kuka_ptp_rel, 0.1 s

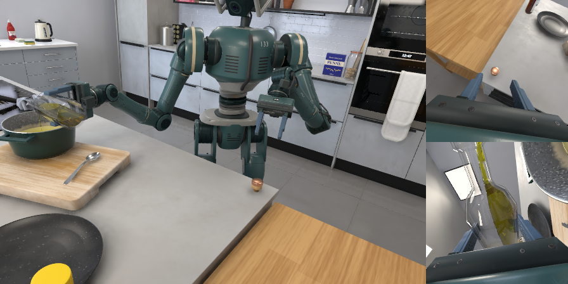R joints 0 19 50 112 31 -36 80, 420 -637 1132, 83 -55 1, 4 3 -100, 78. L joints 41 12 -46 121 22 -96 31, 466 -10 1076, 61 -35 -71, -50 -87 0, 60. Torso joints 480. Camera 1246 -343 1416, -89 18 -42, 17 98 7

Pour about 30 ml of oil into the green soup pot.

R: PTP_REL {A1 -0.92, A2 1.06, A3 -0.38, A4 0.22, A5 -0.98, A6 -0.86, A7 -1.18}
R: GRIP(67.6)
